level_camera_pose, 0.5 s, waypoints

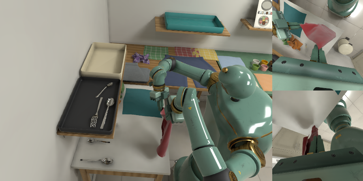R 186 803 723, 17 92 -35, 76 10 64, 2. L 188 677 559, -12 94 31, 14 33 -93, 2. Base. Camera 1028, 4 68 73, 100 -5 0
R547701431517592465576510564002 L547669390488594531514533407002 B500500500

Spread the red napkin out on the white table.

R546697434509592463584512552003 L546671387485593534539537416003
